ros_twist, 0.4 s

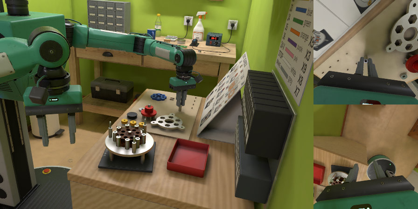R 460 -431 182, 0 0 -100, -88 -48 0, 46. L 672 184 46, 0 1 -100, -78 -63 0, 12. Camera 766 -878 503, -17 90 -41, 98 21 6

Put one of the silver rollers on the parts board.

right_twist: {linear: {x: 0.000, y: 0.000, z: 0.000}, angular: {x: 0.00, y: 0.00, z: 0.00}}
right_gripper: {position: 0.046}
left_twist: {linear: {x: 0.000, y: 0.000, z: 0.000}, angular: {x: 0.00, y: 0.00, z: 0.00}}
left_gripper: {position: 0.024}
